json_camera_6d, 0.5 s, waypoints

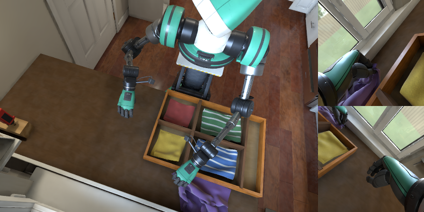R -144 38 987, -9 59 81, -11 80 -59, 6, tips 15 37 124, 21 58 125, 4 57 125, -12 58 122, -28 60 109. L 79 347 925, -32 64 70, 66 -37 65, 0, tips 18 -40 126, 22 -50 126, 4 -45 125, -12 -47 122, -28 -49 109. Base. Camera 1764, 7 -47 -88
{"right": {"position": [-0.144, 0.038, 0.987], "rotation": [0.990, 0.144, 0.002, -0.115, 0.798, -0.592], "gripper": 0.006, "thumb": [0.015, 0.037, 0.124], "index": [0.021, 0.058, 0.125], "middle": [0.004, 0.057, 0.125], "ring": [-0.012, 0.058, 0.122], "little": [-0.028, 0.060, 0.109]}, "left": {"position": [0.079, 0.347, 0.925], "rotation": [-0.675, -0.671, 0.306, 0.665, -0.373, 0.647], "gripper": 0.000, "thumb": [0.018, -0.040, 0.126], "index": [0.022, -0.050, 0.126], "middle": [0.004, -0.045, 0.125], "ring": [-0.012, -0.047, 0.122], "little": [-0.028, -0.049, 0.109]}, "base": [0.000, 0.000, 0.000]}

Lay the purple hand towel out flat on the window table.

{"right": {"position": [-0.144, 0.038, 0.987], "rotation": [0.990, 0.144, 0.002, -0.115, 0.798, -0.592], "gripper": 0.006, "thumb": [0.015, 0.036, 0.124], "index": [0.021, 0.058, 0.126], "middle": [0.004, 0.057, 0.126], "ring": [-0.012, 0.058, 0.122], "little": [-0.028, 0.060, 0.109]}, "left": {"position": [0.079, 0.347, 0.925], "rotation": [-0.676, -0.671, 0.306, 0.664, -0.374, 0.648], "gripper": 0.000, "thumb": [0.018, -0.073, 0.111], "index": [0.020, -0.035, 0.119], "middle": [0.005, -0.039, 0.121], "ring": [-0.012, -0.047, 0.122], "little": [-0.028, -0.048, 0.109]}, "base": [-0.001, -0.023, 0.000]}
